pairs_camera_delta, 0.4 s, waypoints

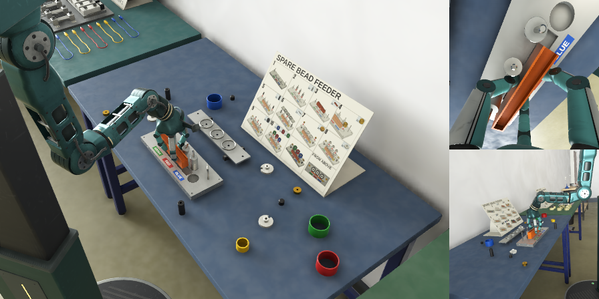R -165 0 1488, 3 74 67, -82 40 -41, 41, tips 0 -16 155, 31 18 153, -30 18 153. Base. Camera 1078, -1 -73 -69

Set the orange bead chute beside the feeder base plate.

position x=+2 y=+3 z=-3 grip=-15 thumb thumb_x=+0 thumb_y=+30 thumb_z=-18 index index_x=-8 index_y=-5 index_z=-2 middle middle_x=+10 middle_y=-6 middle_z=-3 | base forward=+0 left=+0 turn_left=+0.0
